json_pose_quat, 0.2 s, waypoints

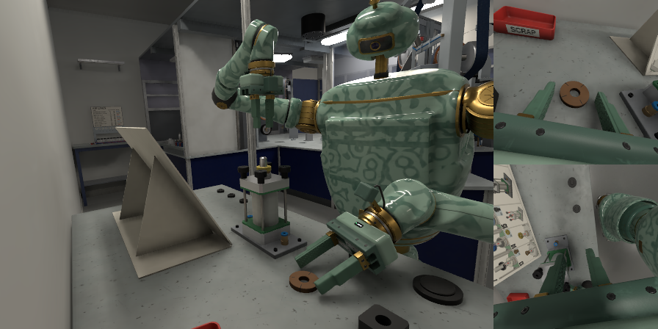R 396 -182 1106, 1 0 -100, -100 9 -1, 32. L 561 86 869, 79 -42 -44, -47 -88 -1, 64. Base. Camera 893 317 1125, -64 -74 -18, -75 66 -5
{"right": {"position": [0.396, -0.182, 1.106], "rotation": [0.004, -0.675, 0.738, -0.004], "gripper": 0.032}, "left": {"position": [0.561, 0.086, 0.869], "rotation": [0.126, 0.822, -0.208, 0.515], "gripper": 0.064}, "base": [0.000, 0.000, 0.000]}

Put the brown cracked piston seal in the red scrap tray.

{"left": {"position": [0.571, 0.081, 0.865]}}
